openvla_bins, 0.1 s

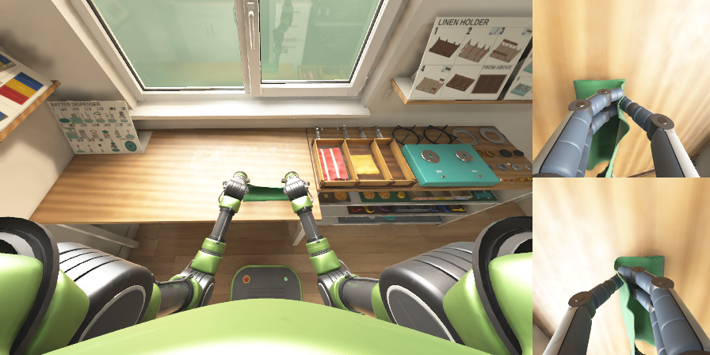R 110 51 933, -6 29 96, -6 95 -29, 0, tips 0 -2 145, 12 4 147, -12 5 147. L -110 50 931, 6 29 95, -4 -96 29, 0, tips 0 2 145, 12 -5 147, -12 -5 146. Base. Head 0 58. Camera 1646, 0 -53 -85

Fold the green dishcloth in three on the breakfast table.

128 130 128 133 128 129 0 128 128 128 128 128 128 128 128 128 128 130 128 133 127 128 0 128 128 128 128 128 128 128 128 128 128 128 128 128 128
